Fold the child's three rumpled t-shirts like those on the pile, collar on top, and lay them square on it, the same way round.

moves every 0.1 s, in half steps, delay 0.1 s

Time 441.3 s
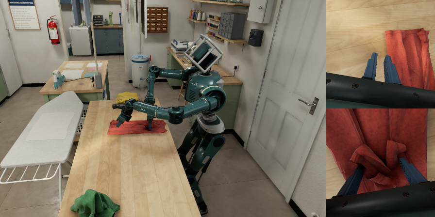C527 R483726612500600501494499600080e486639680 L430699572454586523529490595016e522651525

R527504509500494498500
R527504509500494500500
R529504509500494500500
R529504509498494498500
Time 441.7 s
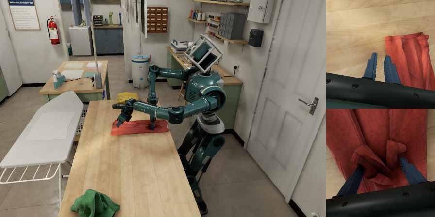C527 R488726614500600501490499600080e486638681 L430699572454586523529490595016e522651525

R527504507498494498500
R527504507500494500500
R529504509
R529504509500496498500
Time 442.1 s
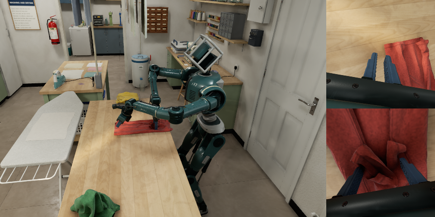C527 R494727616500600501486499599080e486637682 L430699572454586523529490595016e522651525

R523504508498496498500
R519504505498496500500
R513504504
R510504502500498498500
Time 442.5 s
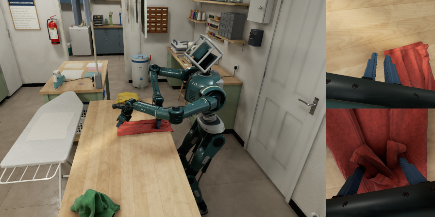C527 R498727617500600501483499599080e486637683 L430699572454586523529490595016e522651525

R506504501
hold
hold
hold
R498492500498500500490
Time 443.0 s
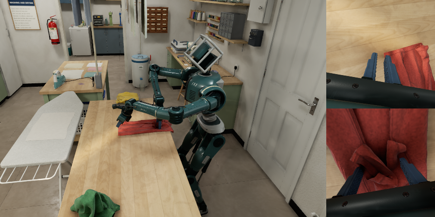C527 R499727618500600501482499598080e486637683 L430699572454586523529490595016e522651525

R496482499498500502490
R490462500493500503490
R484444501491500505490
R480434501491502505475 L500500500
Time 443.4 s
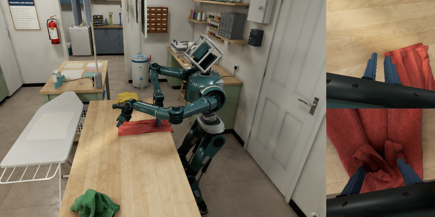C527 R498721618499600498482502598070e487634685 L430699571454586523529489595016e522651525

R482438499493502505500
R486454500495500505500
R490472500497500504500e506480511
R496488501
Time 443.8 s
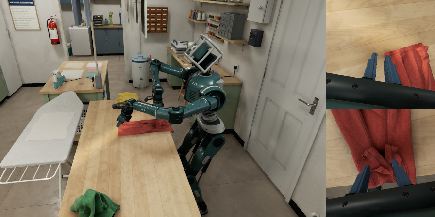C527 R494709618495600493482506598045e488628691 L430699571454586523529490595016e522651525

hold
R500500500
hold
R500500500 B499500500
B491499500
B477496500
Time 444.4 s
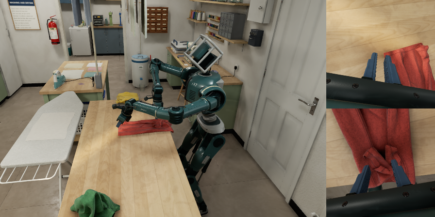C527 R494708618495600493483506598045e489627692 L430699571454586523529490595016e522651525

L504496501502500500500 B465495501
L506494503 B464495501
L500498498500500500500 B474496500
hold
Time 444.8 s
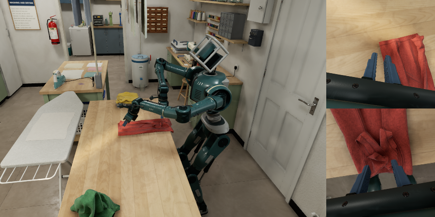C527 R506708622495600493483506598045e500627696 L442698575454586524528489595016e534652528

L494506499
hold
hold
hold
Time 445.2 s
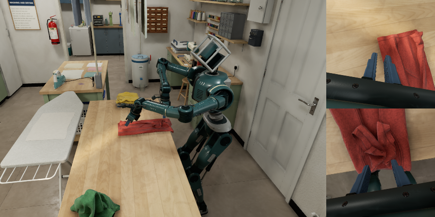C527 R508709623495600493483506598045e503627697 L444699576455586524529489595016e536652530

hold
hold
hold
hold
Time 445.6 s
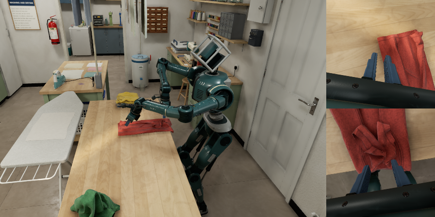C527 R508708623495600493483506598045e503627697 L444699576455586524529489595016e536652530

R494498501e503508507 L500500500502498498529e500508500
R484496501498500502500 L498500502503496496500
R467492505495500503500 L498500502507494495500
R450486508493502505500 L499496506509490493500
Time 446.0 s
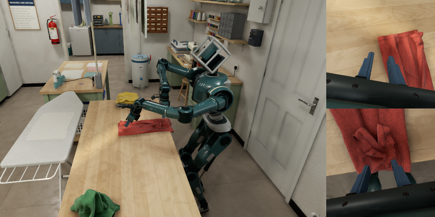C527 R505708623494600492483507598045e503628698 L444699576456586524527487596034e536653530

R431484511489502506500 L499502506514484490500
R417482510487502508500 L495502507516482489500
R409482513486502510500e505506533 L493504507518480487500
R409486511486502510500 L490504509518480487500
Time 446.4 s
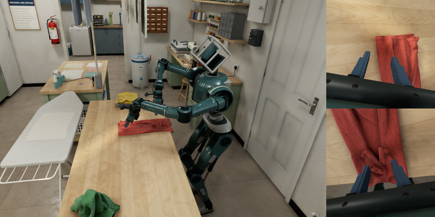C527 R490704625489598484484514598045e504630705 L443699577459587528514475596045e535653531

R407490509486504510500 L490506509518478487500
R408492507486504510500 L490508509518478487500
R408494507486502510500 L490506509518480487500
R410494505486502510500e497518504 L490506509518480487500
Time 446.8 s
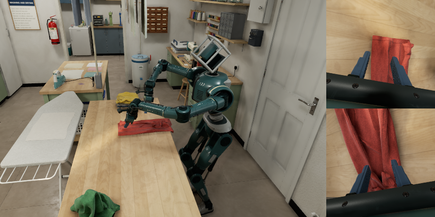C527 R470702626483595474484523596045e504633710 L441700579462586534496461592045e533655535

R408498507485502508500 L488508508516484489500
R410500507483502503500 L487510508513488492500
R412508504482500499500 L485512508509494495500
R417516498482498499500 L484518510504500499500
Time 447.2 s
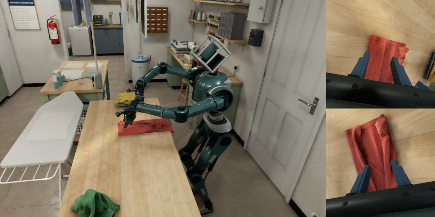C527 R451702627479591464485534593045e503639710 L438702581464584540483452586045e531657538

R420526495482498497500 L485522508504502501500
R422532493482500497500 L485524508504502501500
R434530493484500497500 L483522507502502500500
R448522495488500498500 L485520506502502500500
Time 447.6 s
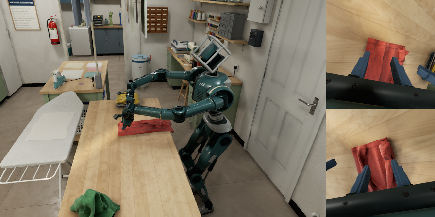C527 R434708626482586452485546588045e500650702 L435707582465583543484449585045e528660543

R466514498492500499500 L491514505
R480510499496500499500 L496508501
hold
R498502500
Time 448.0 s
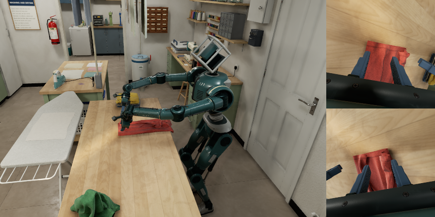C527 R427710625484584448485551585045e500656693 L433709583465583544485449585045e527661548

L500500500
hold
R500500500500500500503 L500502500500500500493
R499502496502500500500 L500504500498500500500
R497506491506500503500 L498508502494500499500
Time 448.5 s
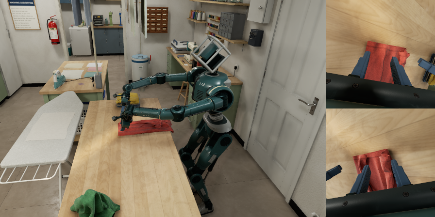C527 R427710625483584448485550585047e500656693 L433710583465583544485449585040e527661548

R496512487510500504500 L495514503488500500500
R496516485515502505500 L495520503484500499500
R495524483523502506500 L498526502478498498500
R495530483527502509500 L497532504472498497500
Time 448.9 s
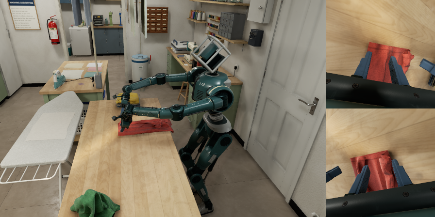C527 R427713623481587454485544588048e500656688 L432712584466586537484456588038e525661551

R496536485523502508500 L497538506474498498500
R495538491519502505500 L497540506480500499500
R497534495514500502500 L497536504486500500500
R499526496510500502500 L498528500490500498500
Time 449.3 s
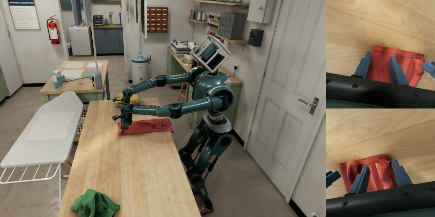C527 R426720620476592469484528595048e501657678 L432720585467592521483472594038e523661558

R500518500506500501500 L500518498494500499500
R500512500504500501500 L500510502496500499500
hold
hold
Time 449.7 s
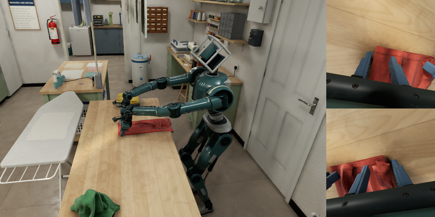C527 R425724620475593474483522596048e502660673 L432724584468593516483477596038e523663562

L500500500
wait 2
R500502498 L500502500
R498504498 L498504500
R498506498 L498506502
R498506500
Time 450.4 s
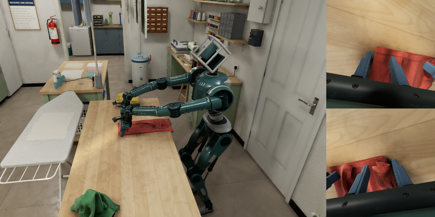C527 R425725620475593474483522596048e502660672 L431725584468593516482477596038e522663563

L498506500
R498504498
R498506498
hold
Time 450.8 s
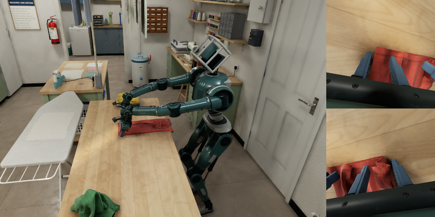C527 R425726620475593474484522596048e503661670 L431725585468593516482477596038e522663565

hold
R498506498500500500460 L500504502500500500462
R498506498500500500460
R498504498498500500460
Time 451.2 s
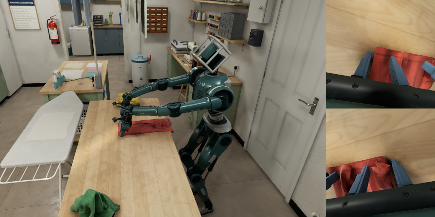C527 R425726620475594475484522596043e503661669 L431725585468593516482478596038e522663565

R500504498498500500490
R498502500500500500490
R498502500500500500490
R498504500500500500490
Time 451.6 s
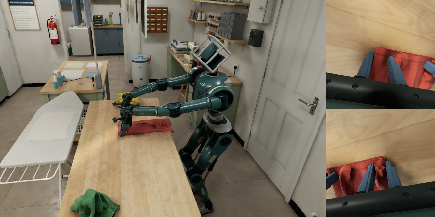C527 R425726619475594475484522596022e503661669 L431725585468593516482478596026e522663564

R500502500500500500493 L498502500
R500504500500500500494 L498504500
L498506500
L498506500
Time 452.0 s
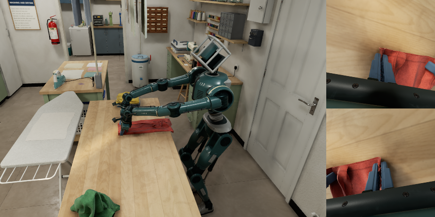C527 R425726619475593474484522596006e503661668 L431726585468593516482477596003e522663565

R500506500
R500506500500500500490
R500506500
hold
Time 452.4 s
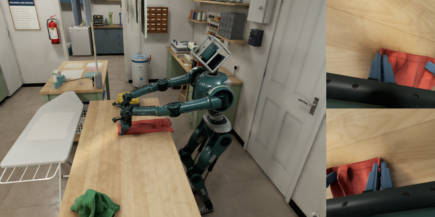C527 R425726619475593474484523596004e503661668 L431726585468593516482477596003e522663566

R500508502
hold
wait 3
R500504502498500498500 L500504500502500500500
R502500502496498497500 L500500500506502501500
